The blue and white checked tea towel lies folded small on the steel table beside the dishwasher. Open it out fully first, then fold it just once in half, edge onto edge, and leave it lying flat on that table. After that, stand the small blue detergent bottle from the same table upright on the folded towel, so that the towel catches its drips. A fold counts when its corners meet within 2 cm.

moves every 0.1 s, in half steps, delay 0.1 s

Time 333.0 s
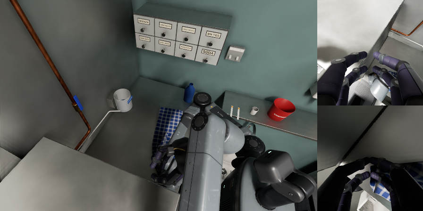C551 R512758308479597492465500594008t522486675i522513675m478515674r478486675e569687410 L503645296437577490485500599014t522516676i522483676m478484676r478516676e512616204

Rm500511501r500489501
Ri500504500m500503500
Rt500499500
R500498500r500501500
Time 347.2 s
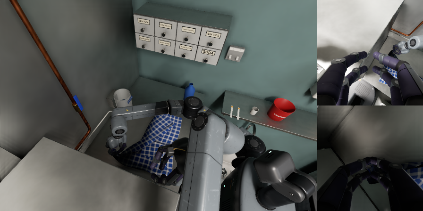C551 R434744355475597494582524552000t522495676i522507677m478509676r478490676e550685396 L503645296437577490485500599014t522516676i522483676m478484676r478516676e512615204

R473552441493506500500
R474548444493506500500
R478538456494504501500
R487524471496502502500
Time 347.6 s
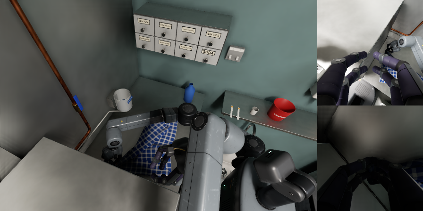C551 R428755343476596490584526548000t522495676i522507677m478509676r478490676e543690388 L503645296437577490485500599014t522516676i522483676m478484676r478516676e512615204

R495512485
hold
hold
hold
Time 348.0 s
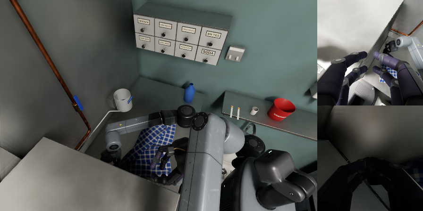C551 R427756341475596489584527547000t522495676i522507677m478509676r478490676e543691387 L503645296437577490485500599014t522516676i522483676m478484676r478516676e512615204

hold
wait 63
L499506509500502500500
L497518524500504500500
L495532539500506500500e497498524
